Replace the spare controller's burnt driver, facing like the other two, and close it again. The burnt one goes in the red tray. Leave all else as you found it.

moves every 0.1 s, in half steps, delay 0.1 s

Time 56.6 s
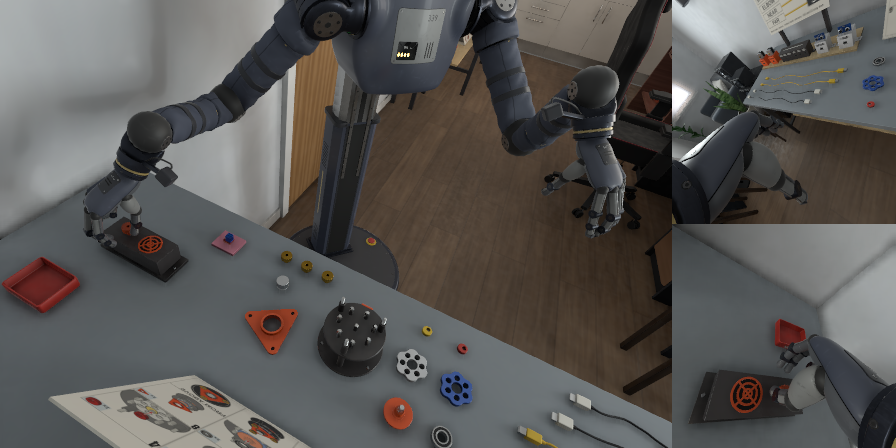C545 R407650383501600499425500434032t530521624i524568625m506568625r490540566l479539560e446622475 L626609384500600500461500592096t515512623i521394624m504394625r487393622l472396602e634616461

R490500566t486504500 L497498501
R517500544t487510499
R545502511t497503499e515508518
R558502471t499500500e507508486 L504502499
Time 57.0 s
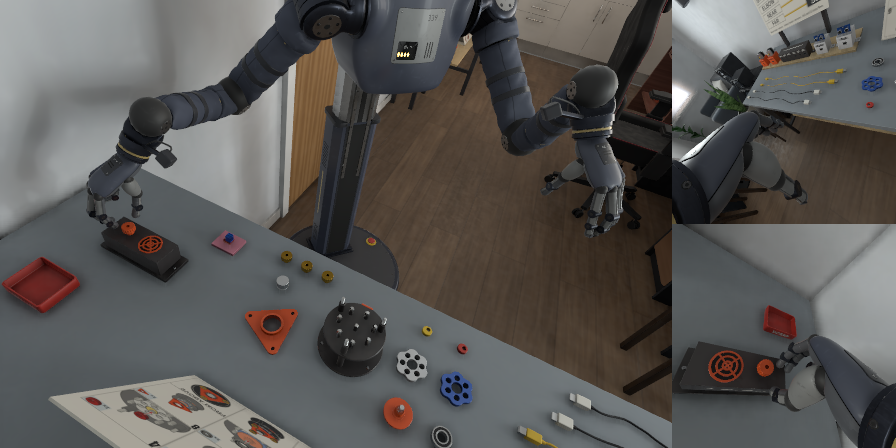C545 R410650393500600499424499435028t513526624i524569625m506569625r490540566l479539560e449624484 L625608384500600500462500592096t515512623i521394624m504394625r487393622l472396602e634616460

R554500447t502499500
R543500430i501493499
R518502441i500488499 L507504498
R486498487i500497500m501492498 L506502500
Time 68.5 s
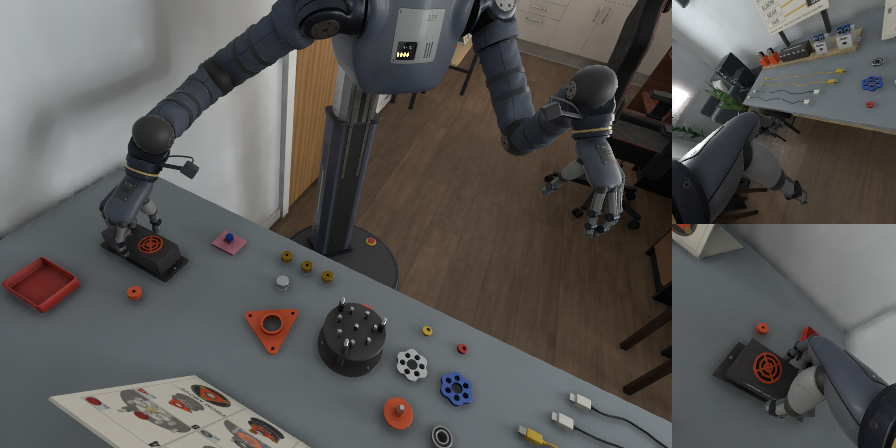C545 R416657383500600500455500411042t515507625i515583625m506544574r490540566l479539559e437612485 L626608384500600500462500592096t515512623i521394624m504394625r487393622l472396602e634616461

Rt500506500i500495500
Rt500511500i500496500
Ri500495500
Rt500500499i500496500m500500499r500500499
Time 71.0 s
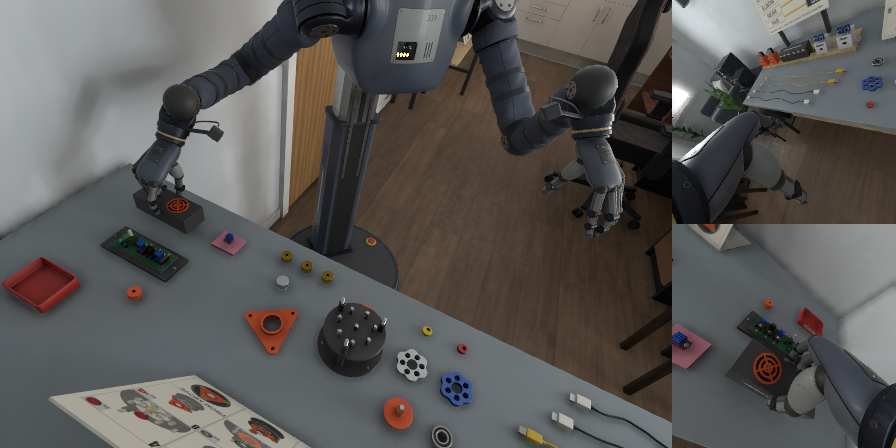C545 R423655409500600500455500411035t516512624i515578625m506545563r490543556l478542551e453615509 L626608384500600500462500592096t515512623i521394624m504394625r487393622l472396602e634616461

R502524501t501525496i503475495
R500514500t501529494i503472493
Rt501530494i503471493
hold
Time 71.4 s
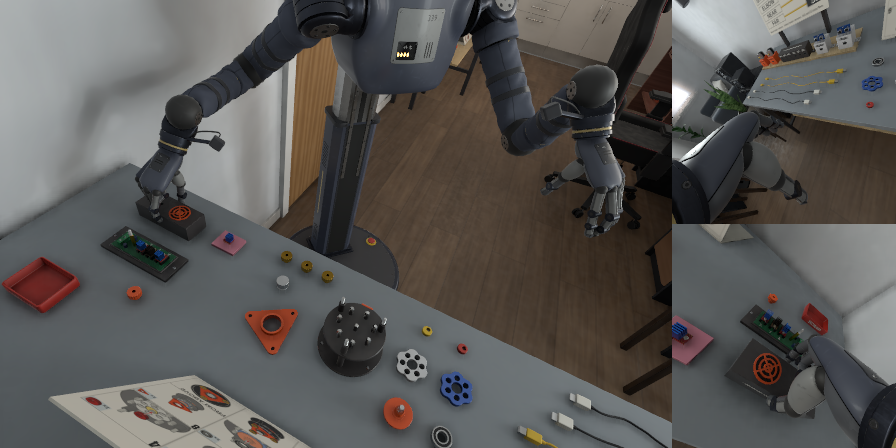C545 R423659409500600500455500411035t515512624i514578625m506545563r490543556l478542551e454616509 L626608384500600500462500592096t515512623i521394624m504394625r487393622l472396602e634616461

Rt501529495
Rt501524496i504476495
R500500500t500510499i501490499
R500502500t500499500i500501500
Rt500498500i499502500
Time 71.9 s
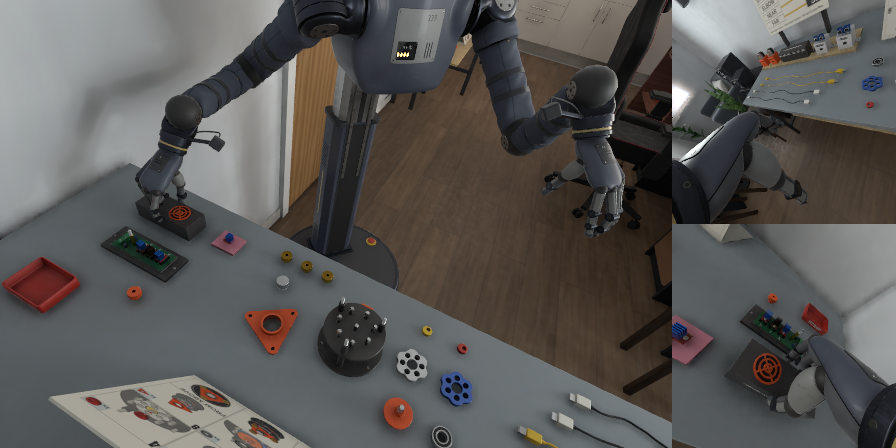C545 R423659409500600500455500411037t515510624i514580625m506545563r490543556l478542551e454616509 L626608384500600500462500592096t515512623i521394624m504394625r487393622l472396602e634616461

R500498500t500497500i499503500
R500480500t500497500i500503500
R501456498t500495500i500507500m500499504r500498503l500499503
R498448474t500497500i501506500m500498507r500497504
R497456442t500499500m500499509r500498506l501498506
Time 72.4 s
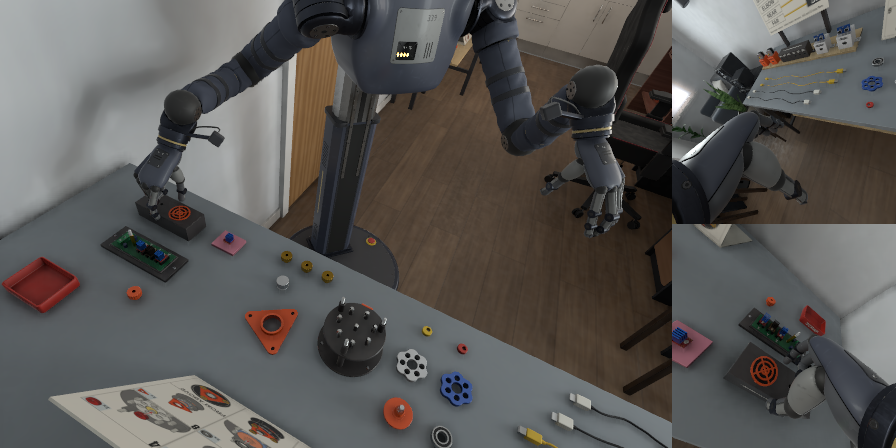C545 R423653409500600500454500411044t515506624i514585625m506544565r490542557l478541552e450615507 L626608384500600500462500592096t515512623i521394624m504394625r487393622l472396602e634616461

R498474415t500501500i501501500r500499503l500499503
R497492404m500501504r500500502l500500503
R495500410m500500502r500500502l500500502
R497502423m500500502
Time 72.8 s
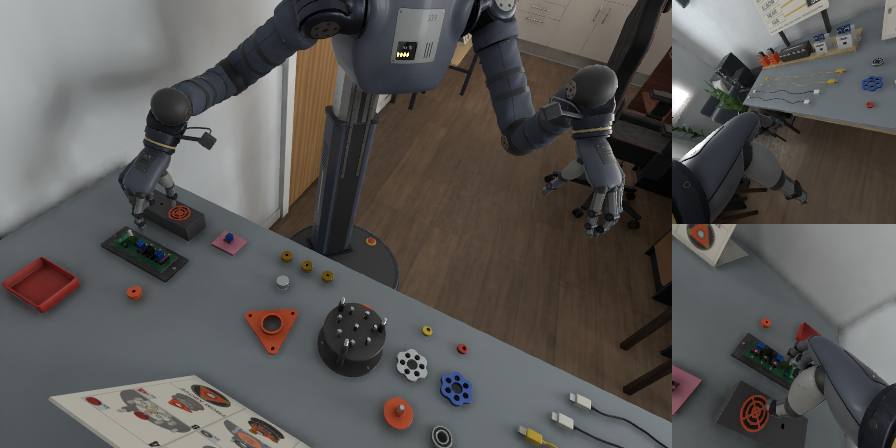C545 R422648390500600500455500411045t515506624i515587625m506544573r490540562l478540557e442617488 L626609384500600500462500592096t515512623i521394624m504394625r487393622l472396602e634616461

R499512449r500500502
R500524470r500500502l501500501
R500520487r500500502
Rr500500502
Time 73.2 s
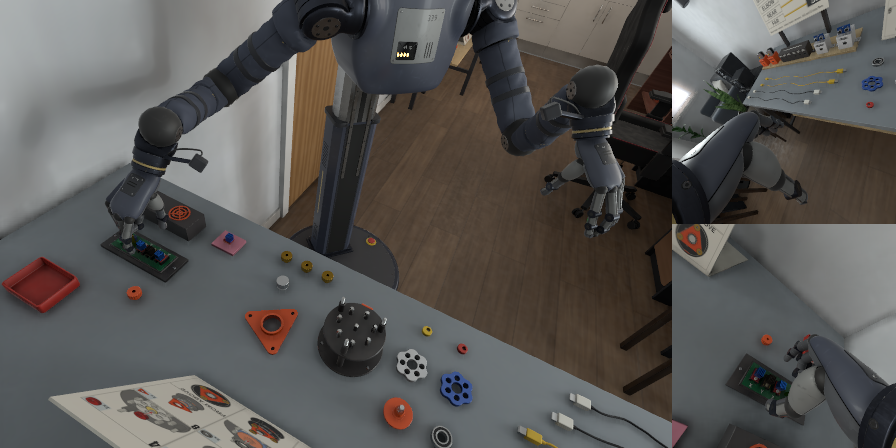C545 R422652380500600500455500411044t515506624i515587625m506543574r490540564l478540558e441618480 L626608384500600500462500592096t515512623i521394624m504394625r487393622l472396602e634616461

Rl500499501
hold
R500500500t500502500i500498500
R500512500t500511500i500489500
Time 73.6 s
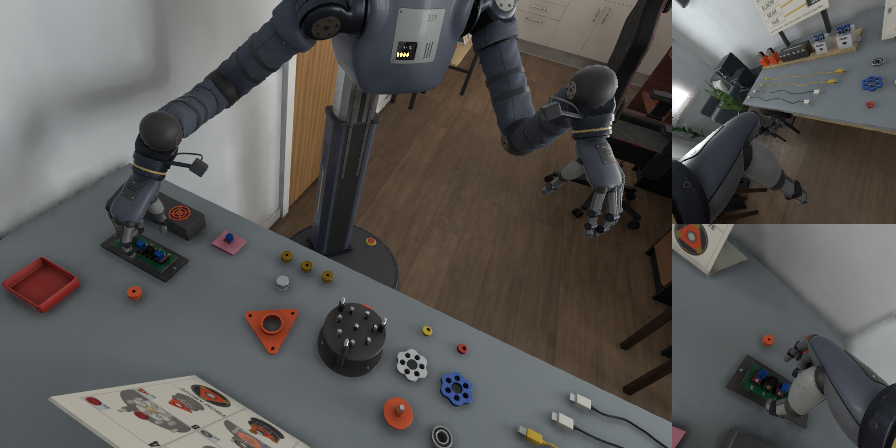C545 R422652380500600500455500411044t515506624i515587625m506543574r490540566l479539559e441618480 L626608384500600500462500592096t515512623i521394624m504394625r487393622l472396602e634616461

R500526500t500512500i500488500
R499530502t500511500i500488500
R499526502t500509500i500488500
R499516502t500508500i500489500
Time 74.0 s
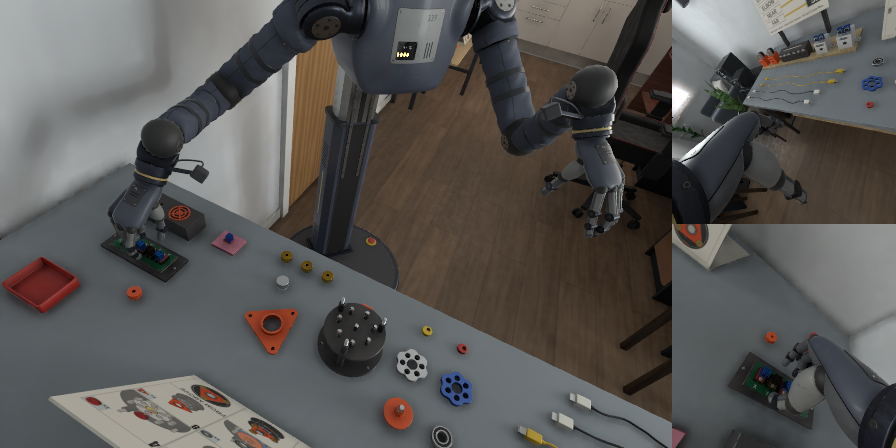C545 R422658380500600500454500411024t515519624i515573626m506543574r490540566l478539559e443619481 L626608384500600500462500592096t515512623i521394624m504394625r487393622l472396602e634616461

Rt500509500i500494500
Rt500501499i500496499
Rt501509498i502488497m500500498r500500498l501500499
Rt500503500i500496500m500501500r500500501l501500500
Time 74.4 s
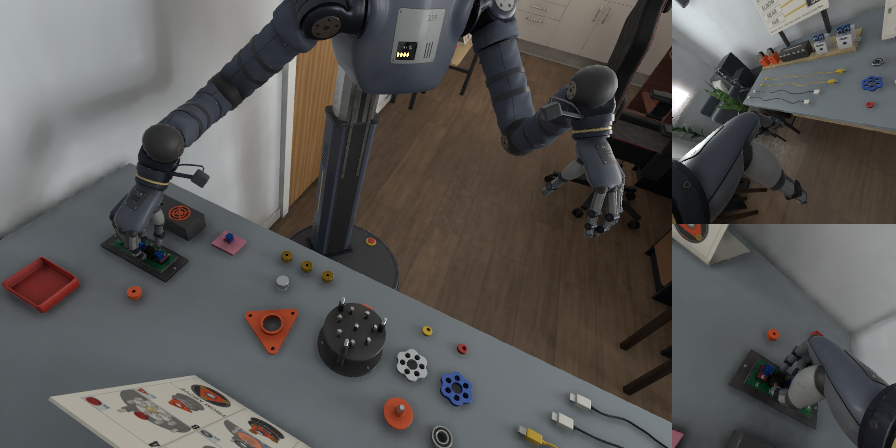C545 R422659380500600500455500411013t515526624i515564625m506543574r490540566l479539559e443619481 L626608384500600500462500592096t515512623i521394624m504394625r487393622l472396602e634616461

Rt500502501i500498501m500500501r500500501
Rt500501501i499505501m500500501r500500501l500500501
Rt500503500
Rt500505500
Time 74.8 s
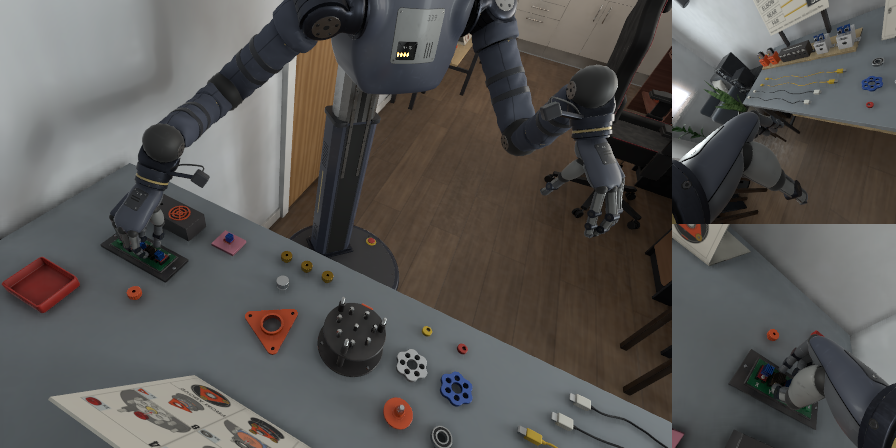C545 R422659380500600500455500411009t515530624i515563625m506544574r490540566l479539560e443619481 L626608384500600500462500592096t515512623i521394624m504394625r487393622l472396602e634616461

Rt500505500
Rt500504500
Rt500504500
Rt500505500
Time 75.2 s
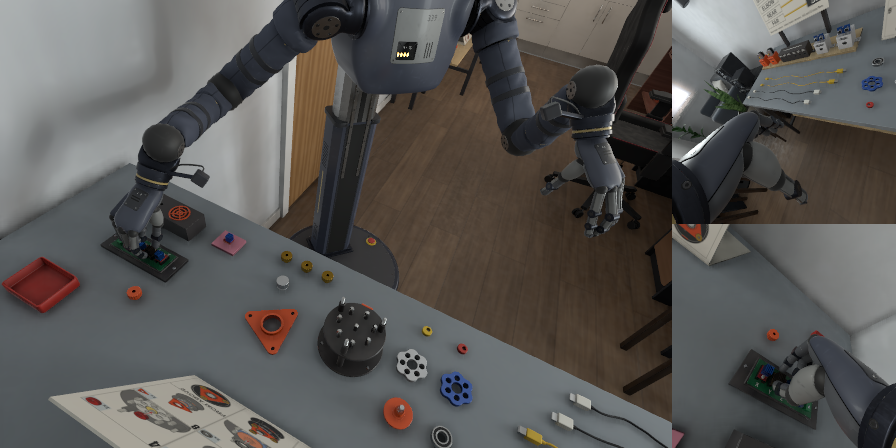C545 R422658380500600500455500411004t515535625i515564625m506544574r490540566l479539560e443619481 L626608384500600500462500592096t515512623i521394624m504394625r487393622l472396602e634616461

Rt501508497i501492498m500500499r500500499l500500499
Rt502521491i503479492m500500497r500500497l500500497
R501500498t504533483i506468485l501500497
Rt505537479i507467482m500500497r500500497
R501490498m500500497r500500497l501501497
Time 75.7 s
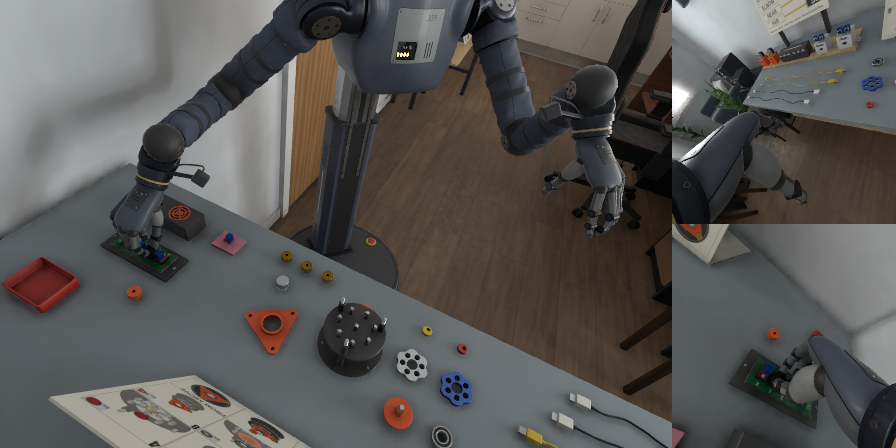C545 R422659380500600500454500411000t515537624i516559624m506544571r490540563l479539557e443620481 L626608384500600500462500592096t515512623i521394624m504394625r487393622l472396602e634616461

R501478498t505537479m500500497r500500497
R501462498t505536480m500500497r500500497
R498456499m500500497r500500497l500500498
R485454495
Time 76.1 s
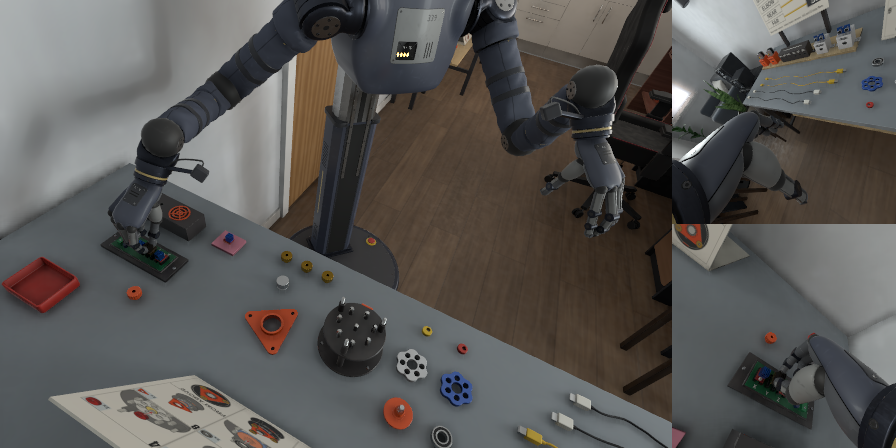C545 R422652379500600499455499411000t515538623i516559624m507544568r490540560l479540554e441618480 L626608384500600500462500592096t515512623i521394624m504394625r487393622l472396602e634616461

R470456488m500500497r500501497l500500498
R446472477
R427490467i507467481m500500497l500501498e471472462
R414502460
